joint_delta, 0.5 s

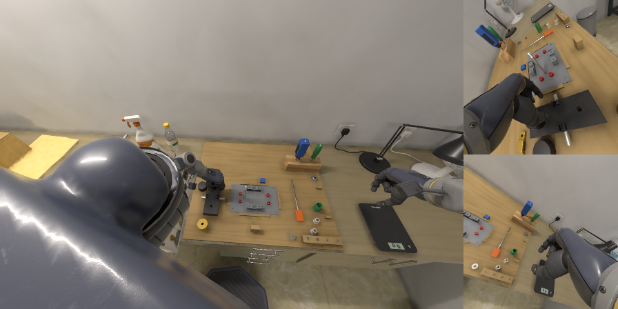R joints 34 53 -48 102 46 -93 7, 519 -127 406, 0 0 -100, 86 50 0, 17, tips 15 24 125, 15 69 126, 6 43 74, -10 40 66, -22 40 59. L joints 101 51 -113 75 97 -50 -76, 350 367 89, -5 -7 -100, -72 69 -1, 17, tips 15 -24 124, 15 -69 126, 6 -44 74, -10 -40 66, -21 -39 59. Torso joints 752. Base. Head 40 50. Camera 92 51 839, 49 41 -77, 64 -76 0

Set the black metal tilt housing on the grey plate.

R500500500500500500500499t500500500i500500500m500500500r500500500l500500500 L515485502460505470343501t500500500i500500499m500500500r500500499l500500500 B500500500
